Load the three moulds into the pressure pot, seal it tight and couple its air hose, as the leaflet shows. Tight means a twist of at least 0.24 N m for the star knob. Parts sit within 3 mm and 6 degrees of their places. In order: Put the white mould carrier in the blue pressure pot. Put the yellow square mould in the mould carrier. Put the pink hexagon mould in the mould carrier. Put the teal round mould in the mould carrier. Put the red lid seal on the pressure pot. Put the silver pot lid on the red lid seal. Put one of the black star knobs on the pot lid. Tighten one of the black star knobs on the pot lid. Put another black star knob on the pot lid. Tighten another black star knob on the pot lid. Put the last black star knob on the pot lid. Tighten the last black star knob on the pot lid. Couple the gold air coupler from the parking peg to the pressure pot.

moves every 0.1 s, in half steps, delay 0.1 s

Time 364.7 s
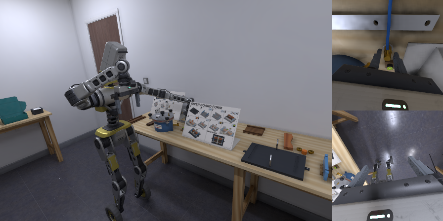C519 R447569460500600500435500424110e382546463 L538667619482597486559500420033e483600656

hold
hold
hold
hold
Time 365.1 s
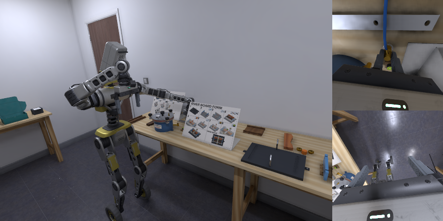C519 R447569460500600500435500424110e382546463 L538667619482597486559500420021e483600656

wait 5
L500496500
L499490503
L499482503
L500478500
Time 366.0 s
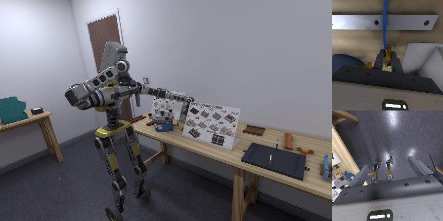C519 R447569460500600500435500424110e382546463 L538665620482597486559499420020e483599657

L499478498
L502480499
L502486499
L500490500
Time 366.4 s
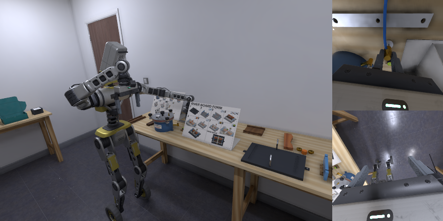C519 R447569460500600500435500424110e382546463 L538661619482597486559500420020e483597658

hold
hold
hold
L495492503500502500500
L486484508502504499500
